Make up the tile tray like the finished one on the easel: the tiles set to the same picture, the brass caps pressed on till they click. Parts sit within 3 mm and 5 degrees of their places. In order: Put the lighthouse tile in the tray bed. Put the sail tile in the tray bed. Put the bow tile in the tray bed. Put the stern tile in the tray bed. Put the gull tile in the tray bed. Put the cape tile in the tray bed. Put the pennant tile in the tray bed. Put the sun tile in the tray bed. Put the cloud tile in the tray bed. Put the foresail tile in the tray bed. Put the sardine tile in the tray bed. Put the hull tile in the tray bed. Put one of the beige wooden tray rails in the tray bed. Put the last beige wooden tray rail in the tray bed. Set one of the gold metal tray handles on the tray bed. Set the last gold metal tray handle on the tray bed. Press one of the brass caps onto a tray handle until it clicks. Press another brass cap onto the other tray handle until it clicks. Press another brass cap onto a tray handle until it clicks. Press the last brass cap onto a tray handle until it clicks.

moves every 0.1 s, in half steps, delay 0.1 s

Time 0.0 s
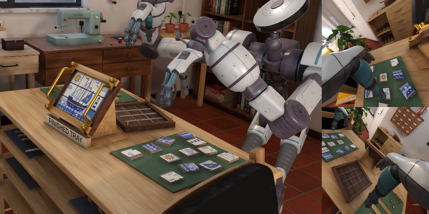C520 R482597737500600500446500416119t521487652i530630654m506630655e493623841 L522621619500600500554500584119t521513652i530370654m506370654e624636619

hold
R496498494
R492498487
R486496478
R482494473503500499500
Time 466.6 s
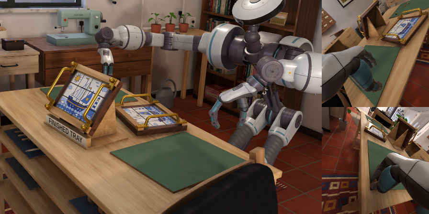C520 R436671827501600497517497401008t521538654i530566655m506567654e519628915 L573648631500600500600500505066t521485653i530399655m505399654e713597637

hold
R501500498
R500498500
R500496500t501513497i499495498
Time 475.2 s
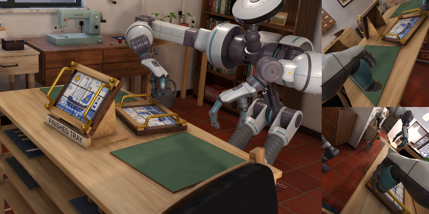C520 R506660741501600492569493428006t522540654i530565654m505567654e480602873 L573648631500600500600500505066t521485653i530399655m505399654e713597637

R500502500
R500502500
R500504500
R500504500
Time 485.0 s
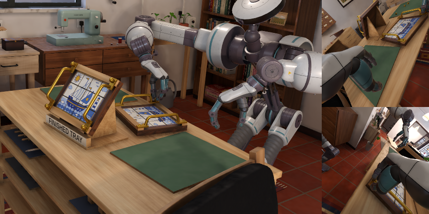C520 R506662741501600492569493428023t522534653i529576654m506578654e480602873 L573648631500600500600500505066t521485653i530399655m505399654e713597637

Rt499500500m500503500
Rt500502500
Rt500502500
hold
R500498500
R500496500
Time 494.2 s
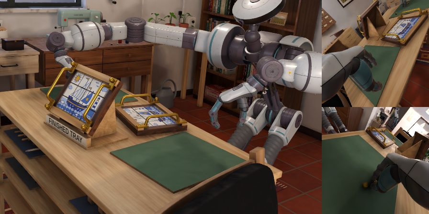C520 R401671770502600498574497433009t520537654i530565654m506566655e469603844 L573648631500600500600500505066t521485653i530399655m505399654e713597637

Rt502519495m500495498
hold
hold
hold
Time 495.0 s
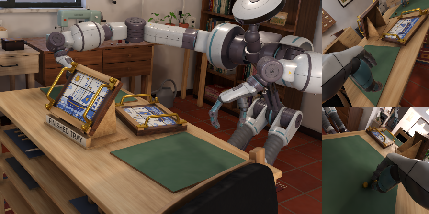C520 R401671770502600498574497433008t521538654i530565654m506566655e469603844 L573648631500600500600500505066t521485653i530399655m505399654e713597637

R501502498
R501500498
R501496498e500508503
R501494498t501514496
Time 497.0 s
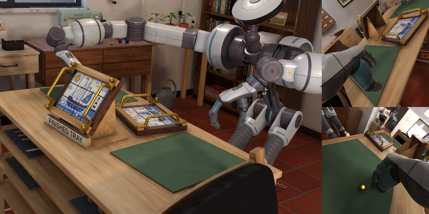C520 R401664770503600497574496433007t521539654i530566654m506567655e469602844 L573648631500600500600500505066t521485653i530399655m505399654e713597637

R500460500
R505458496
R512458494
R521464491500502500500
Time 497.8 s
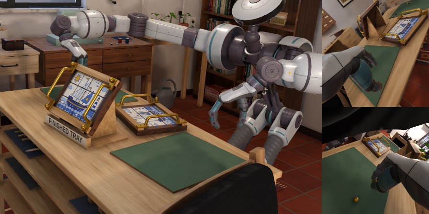C520 R410649766502600497573497432007t521539654i530566654m506567655e471597850 L573648631500600500600500505066t521485653i530399655m505399654e713597637

R565498470498502499500t500514497i499494498
R572500467497502500500t500515496i499493497
R577502464
R584502461497502498500m500492496
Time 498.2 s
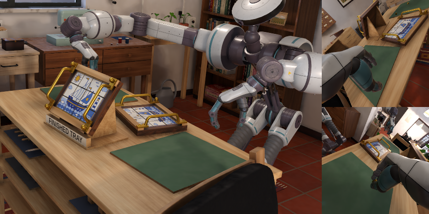C520 R426649758501600497573497431007t521539654i530566654m506567655e474597859 L573648631500600500600500505066t521485653i530399655m505399654e713597637

R588500459497502498500t500515496
R589500457e508510523
R589498457498502499500
R585500459498502499500
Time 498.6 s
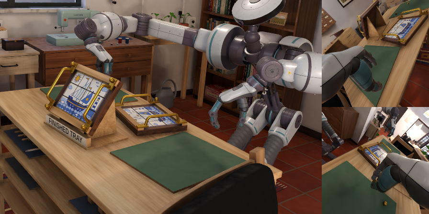C520 R445649749501600497571497430007t521539654i530566654m505567655e475598863 L573648631500600500600500505066t521485653i530399655m505399654e713597637

R585500459
R585500459497502498500
R583500458
R581500454497502500500
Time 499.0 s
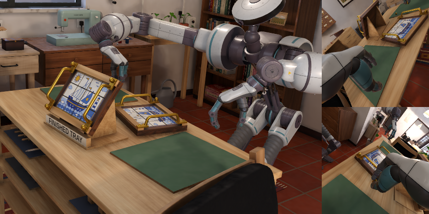C520 R461649741501600496571496429007t521539654i530566654m505567655e476598864 L573648631500600500600500505066t521485653i530399655m505399654e713597637

R582500450e493496483
R582498445
R581500444497502498500
R579502443
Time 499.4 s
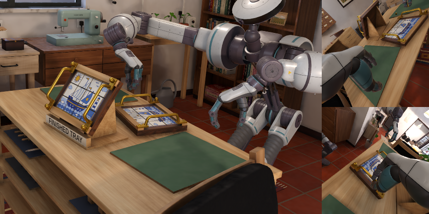C520 R480649729501600495570496428007t521539654i530566654m505567655e474595858 L573648631500600500600500505066t521485653i530399655m505399654e713597637

R579500440
R575500438497502500500
R575500435e486484446
R573498434
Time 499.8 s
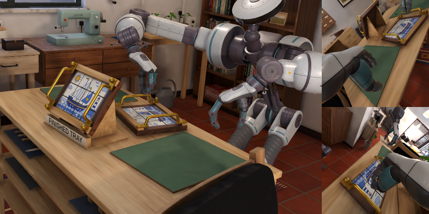C520 R495649718500600494569496428007t521539654i530566654m505567655e472591851 L573648631500600500600500505066t521485653i530399655m505399654e713597637

R570498435498502499500
R570500435
R570502435497502500500
R567502437
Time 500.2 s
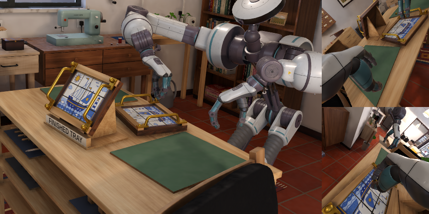C520 R512649702500600494568496427007t521539654i530566654m505567655e469584832 L573648631500600500600500505066t521485653i530399655m505399654e713597637

R566500441497502500500
R561498445e500482437
R556498449
R549500454497502500500
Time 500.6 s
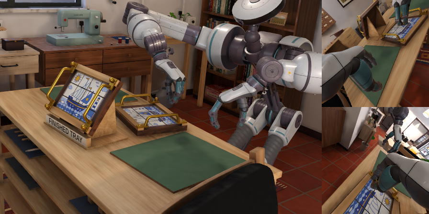C520 R525649691500600494567495426007t521539654i530565654m505567655e470580817 L573649631500600500600500505066t521485653i530399655m505399654e713598637

R544498458t499514496i499495498
R539502466t499515496i499494498
R530504472t499513496i500495498
R522510479t499511497i500496499m501494497
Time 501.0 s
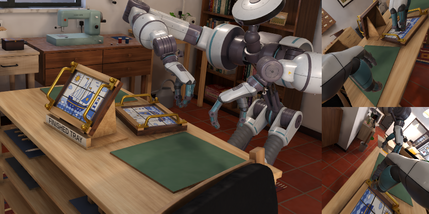C520 R533649683499600493567495426007t521539654i529566654m505567655e471576808 L573648631500600500600500505066t521485653i530399655m505399654e713597637

R519516484
R511522491
R506522495
R501522498
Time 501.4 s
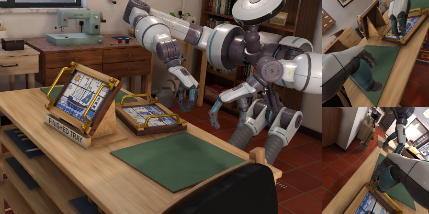C520 R536654680499600492567495426007t521539654i530566654m506567655e472576802 L573648631500600500600500505066t521485653i530399655m505399654e713597637

R500522500
R499520502
R500516500
R500512500
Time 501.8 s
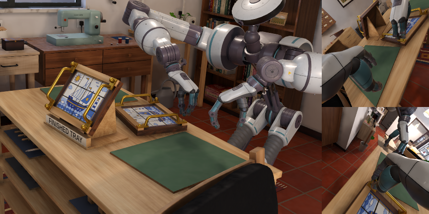C520 R536658680499600492567495426007t521539654i530566654m506567655e471577802 L573648631500600500600500505066t521485653i530399655m505399654e713597637

R500508500
hold
hold
hold
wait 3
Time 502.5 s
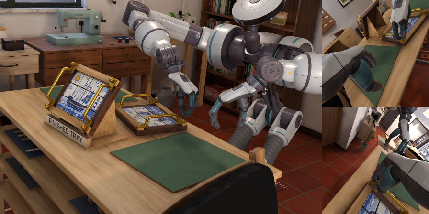C520 R536659680499600492567495426007t521539654i530566654m506567655e471578801 L573648631500600500600500505066t521485653i530399655m505399654e713597637

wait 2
R500502500497500500500
R502502501496500502500
R500504503
R502504501
R500506500
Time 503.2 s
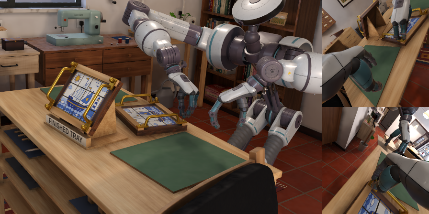C520 R536659681499600490567494426007t521539654i530566654m506567655e471577802 L573648631500600500600500505066t521485653i530399655m505399654e713597637

R498506499
R498504499
R500504500
R500504500
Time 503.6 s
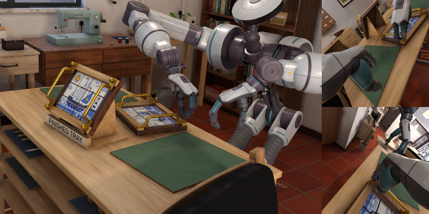C520 R536660680499600490567494426007t521539654i530566654m506567655e471578802 L573648631500600500600500505066t521485653i530399655m505399654e713597637

R500504500
R498504499
hold
R500504500
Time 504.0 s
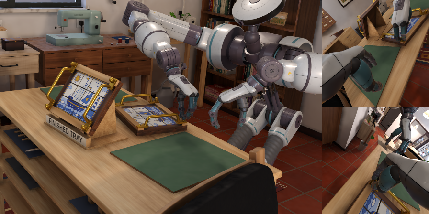C520 R536661680499600491567494426007t521539654i530566654m506567655e471578801 L573648631500600500600500505066t521485653i530399655m505399654e713597637

Rt498513496i500495498m501493496
hold
hold
hold
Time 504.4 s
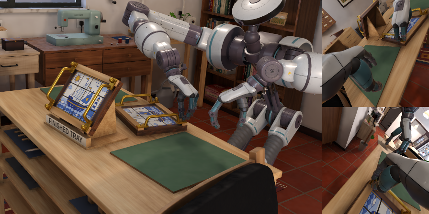C520 R536662680499600491567494426007t520539654i530565654m506567655e471578801 L573648631500600500600500505066t521485653i530399655m505399654e713597637

Rt500515496i499494498m500491496
R498502499t500522494i499490496m501489495
Rt501525492i499487495m501488494
R500502500t500522493i499489495
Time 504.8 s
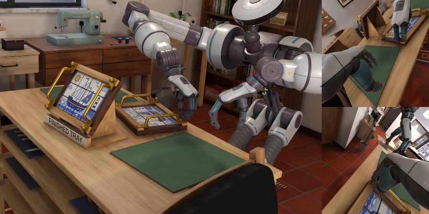C520 R536662680499600491567494426006t520540654i530565654m506567655e471578801 L573648631500600500600500505066t521485653i530399655m505399654e713597637

R500502500t501525492i499488495
R500504500t501523493i500489496
R501504498t501522493i500490496
R501504498
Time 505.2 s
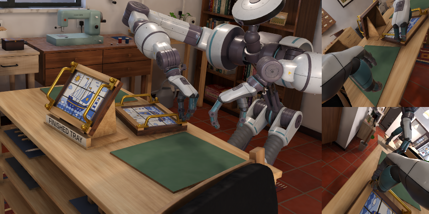C520 R536662680499600491567494426006t520540654i530565654m506567655e471578801 L573648631500600500600500505066t521485653i530399655m505399654e713597637

R500504500
R500506500t501525492i499488495m501487494
R498508499t502527490i499487494m501486493
R500508497t502530489i499485493
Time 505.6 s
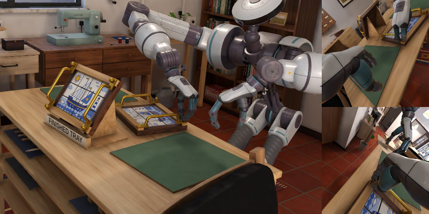C520 R536663680498600490567494426006t520540654i530564654m506567655e471578801 L573648631500600500600500505066t521485653i530399655m505399654e713597637

R501510498
R500512500
Ri499486494
R500512497
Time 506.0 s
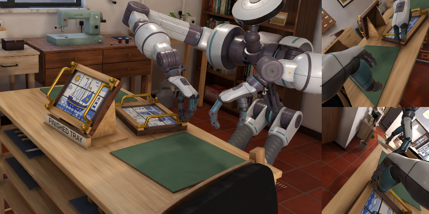C520 R536663681498600490567494426005t520540654i530564654m505567655e471578801 L573648631500600500600500505066t521485653i530399655m505399654e713597637

R500512497
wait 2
R500510497t502525492i500489496m502488494
R500508497t501521494i500491497m502490495
R500506497t501518494i500493497
R498504499t500517495i499494498m500491496
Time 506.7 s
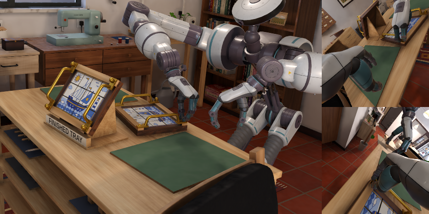C520 R536663680498600491567494426006t520539654i530564654m507567655e471578801 L573648631500600500600500505066t521485653i530399655m505399654e713597637

R500502500498500499500t500516496i499495498
Rt500515496i499496498
R500500500t500514496m501492496
hold
R501498498t500513497i500496499
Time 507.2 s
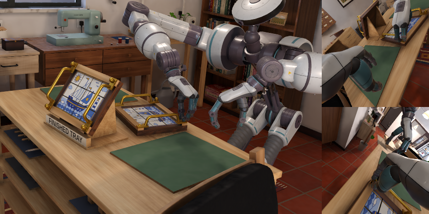C520 R536663680499599490567493426007t520540654i530565654m506568655e471578801 L573648631500600500600500505066t521485653i530399655m505399654e713597637

hold
R501496498
hold
R500496500m500492496
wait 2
Rt500509498i500497499m501494497
Rt500503499i500499499m501498499
Rt500499500i500501500m500501500
hold
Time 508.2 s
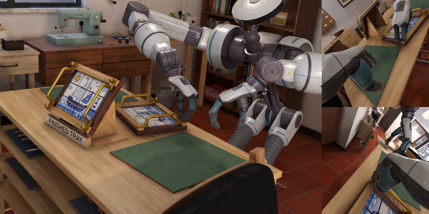C520 R536662680499599490567493426008t520538654i530566654m505568655e471578802 L573648631500600500600500505066t521485653i530399655m505399654e713597637

Ri500501500m500501500
Rt500500499i500501500m500501500
Rt500498500i500503500m500503500
Rt500495499i500509500m500508499
Rt501494499i500512500m500511499
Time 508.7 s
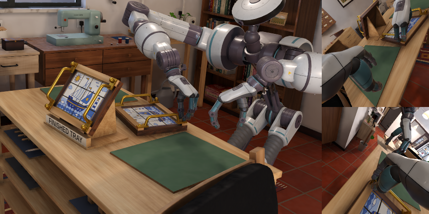C520 R536662680499599490567493426013t520536654i530569654m505571655e471578802 L573648631500600500600500505066t521485653i530399655m505399654e713597637

R500500500t501493499i500513500m501512500
Ri500510500
Rt500499500
Rt500502500
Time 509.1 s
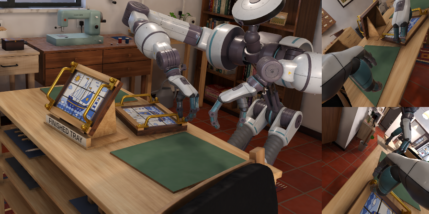C520 R536662680499599490567493426033t521529653i530582654m506583655e471578802 L573648631500600500600500505066t521485653i530399655m505399654e713597637

hold
hold
hold
R500496500
R500490500
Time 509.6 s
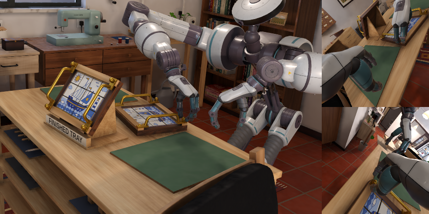C520 R536662680499599490567493426033t521531653i530585654m506584655e471578802 L573648631500600500600500505066t521485653i530399655m505399654e713597637

R500484500
R500480500
R500472500
R500466500
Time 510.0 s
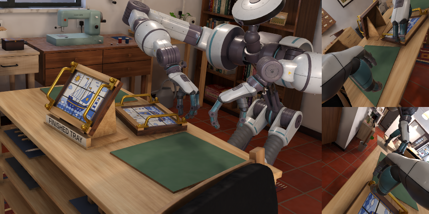C520 R536657680499599490567493426033t521531653i530585654m506584655e471576803 L573648631500600500600500505066t521485653i530399655m505399654e713597637

R499464502
R494464505
R486474512501502498500
R480486518
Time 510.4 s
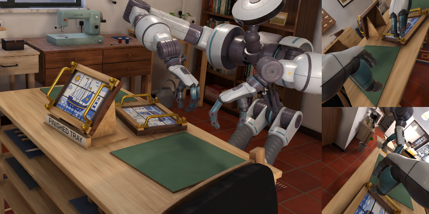C520 R535650682499599490566493425033t521531653i530585654m506584655e472574806 L573648631500600500600500505066t521485653i530399655m505399654e713597637

R470496525500502500500
R461500534502504501500e492516546
R453500543503506500500
R447500548501506498500
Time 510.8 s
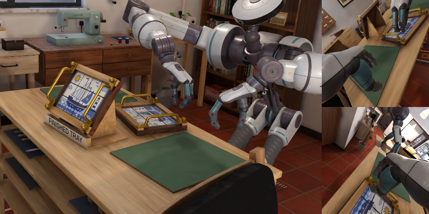C520 R527650689499600491564494424033t521531653i530585654m506584655e470577816 L573648631500600500600500505066t521485653i530399655m505399654e713597637

R438500554501506498500
R430498561503508500500
R424500566502508501500
R420500568502508501500
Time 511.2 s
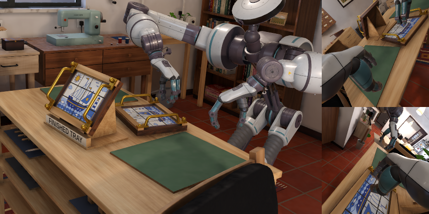C520 R512649701499600491560493420033t521531653i530585654m506584655e470583834 L573648631500600500600500505066t521485653i530399655m505399654e713597637

R421500571503508500500
R422498572503508500500e513536585
R424498574503508500500
R423498571503510500500
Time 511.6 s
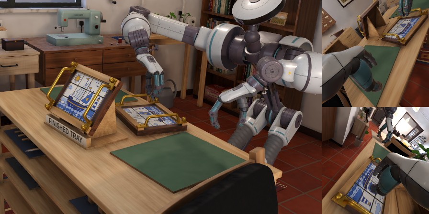C520 R498649715499600491556494417033t521531653i530585654m506584655e472588849 L573648631500600500600500505066t521485653i530399655m505399654e713597637

R421496567503510500500
R418500565503508500500
R415500565503508500500
R412500565503508500500
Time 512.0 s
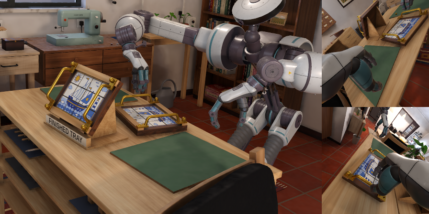C520 R478649731499600492549494413033t521531653i530585654m506584655e478596867 L573648631500600500600500505066t521485653i530399655m505399654e713597637

R412500563503508500500
R411502560503508500500e514522532
R413504558504510501500e512522525
R414504557504510501500
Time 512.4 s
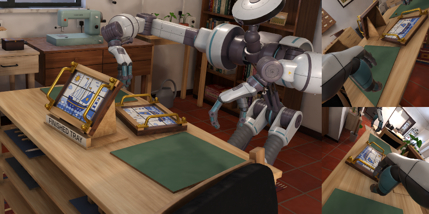C520 R462649743500600493545494411033t521531653i530585654m506584655e481599874 L573648631500600500600500505066t521485653i530399655m505399654e713597637

R412500555503508500500
R410498554503508500500
R408500555503510500500
R409498556503510500500
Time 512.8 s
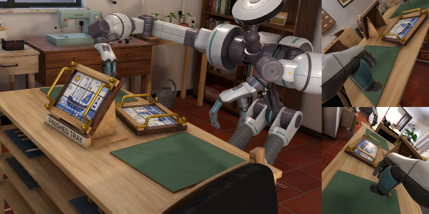C520 R441649757500600495538495408033t521531653i530585654m506584655e483602878 L573648631500600500600500505066t521485653i530399655m505399654e713597637

R409498556502508501500
R409496553502508501500
R411498550503508500500
R416500546503508500500
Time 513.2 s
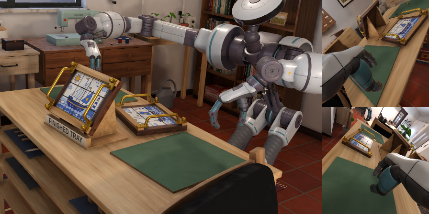C520 R424649767501600495533495406033t521531653i530585654m506584655e483602878 L573648631500600500600500505066t521485653i530399655m505399654e713597637

R423504544503508502500
R431506539502506501500e490500483
R444512531502504501500
R453524525502504501500
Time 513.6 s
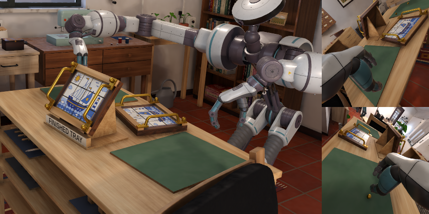C520 R407651777502600495528495404033t521531653i530585654m506584655e480601874 L573648631500600500600500505066t521485653i530399655m505399654e713597637

R466532517
R476540513
R487542508502500501500
R494540505
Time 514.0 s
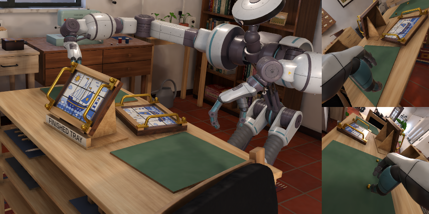C520 R401658781501600496527496404033t521531653i530585654m506584655e479602871 L573648631500600500600500505066t521485653i530399655m505399654e713597637

R499538502
R500536500
R500532500
R500528500
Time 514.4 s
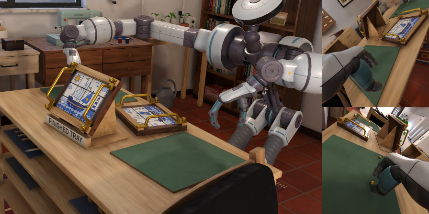C520 R401665781501600496527496404033t521531653i530585654m506584655e479603871 L573648631500600500600500505066t521485653i530399655m505399654e713597637

R500522500
R500518500
R500514500
R500510500
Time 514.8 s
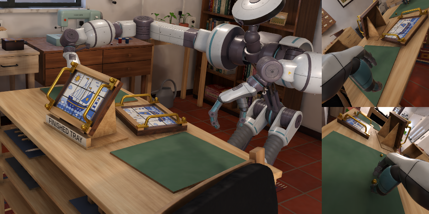C520 R401670781501600496527496404033t521531653i530585654m506584655e479604871 L573648631500600500600500505066t521485653i530399655m505399654e713597637

R500506500
hold
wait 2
R502502501
hold
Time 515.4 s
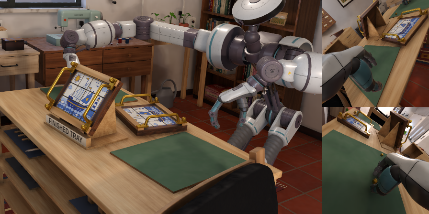C520 R401671781501600496527496404033t521531653i530585654m506584655e478604871 L573648631500600500600500505066t521485653i530399655m505399654e713597637

R500504500
hold
hold
R500504500
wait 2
Rt500503500i500498500m500496499
Rt500505500i500496500m500494499
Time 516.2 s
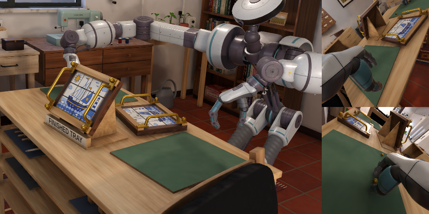C520 R401671781501600497527496404033t521531653i530585654m506584655e479604871 L573648631500600500600500505066t521485653i530399655m505399654e713597637

Rm500495500
Rt500505500i500496500m500496500
R501504498t500506499i500496500m500496500
Rt500506499i500496500m500495500
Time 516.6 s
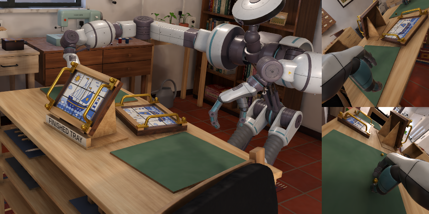C520 R401671781501600497527497404026t521533654i530580654m506578654e479604871 L573648631500600500600500505066t521485653i530399655m505399654e713597637

Rt500506499i500496500m500496500
Rt500505500i500496500m500496500
Ri500496500m500495500
Rt500505500i500496500m500495500
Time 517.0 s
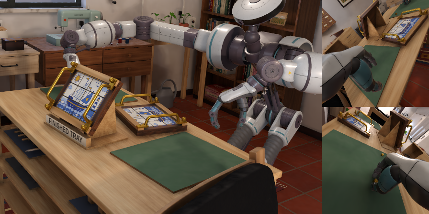C520 R401671781501600497527497404016t521537653i530575654m506572654e479604871 L573648631500600500600500505066t521485653i530399655m505399654e713597637

Rt501507500i500496500m500495500
Rt501508499i500495500m500498500
Rt500503499i500495500m500501500
Ri500495500
